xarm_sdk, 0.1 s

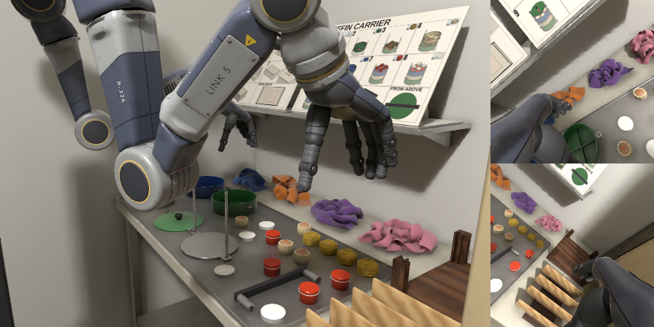R 292 -445 1116, 0 0 -100, 100 0 0, 96, tips 15 -12 123, 21 106 124, 4 106 125, -13 107 122, -28 104 102. L 539 101 1044, 0 0 -100, -100 0 0, 96, tips 15 12 123, 21 -106 124, 4 -106 125, -13 -107 122, -28 -104 102. Base. Camera -80 -733 1240, 59 77 -23, 79 -61 0
right.set_servo_cartesian([291.9, -444.5, 1115.9, -179.8, -0.2, 90.0])
right.set_gripper_position(850)
right.move_thumb(14.9, -11.9, 123.1)
right.move_index(21.1, 105.6, 124.2)
right.move_middle(3.9, 106.2, 125.3)
right.move_ring(-12.6, 106.7, 121.6)
right.move_little(-28.2, 104.4, 102.2)
left.set_servo_cartesian([538.9, 101.4, 1043.9, 179.8, 0.2, -90.0])
left.set_gripper_position(850)
left.move_thumb(15.0, 12.0, 123.1)
left.move_index(21.1, -105.7, 124.2)
left.move_middle(4.0, -106.2, 125.3)
left.move_ring(-12.6, -106.9, 121.5)
left.move_little(-28.2, -104.4, 102.2)
base.move(0.0, 0.0, 0.0)

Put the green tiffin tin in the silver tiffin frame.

right.set_servo_cartesian([291.4, -444.6, 1116.1, -179.9, -0.2, 90.0])
left.set_servo_cartesian([538.4, 101.3, 1044.1, 179.8, 0.2, -90.0])
base.move(38.2, -26.6, -2.2)
